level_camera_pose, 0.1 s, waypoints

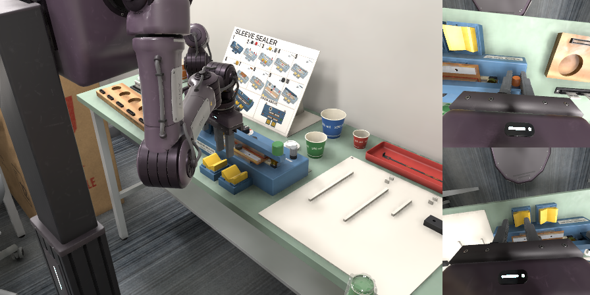R -26 636 1029, 1 100 0, -60 1 80, 33. L -99 690 1274, 0 100 -1, -63 0 77, 17. Base. Camera 779, -3 52 85, 100 6 0
R493659507501600500440501580033 L475673568500600499437500577017 B500500500

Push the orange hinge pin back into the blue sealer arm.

R494659507 L476672569500600500435500576000
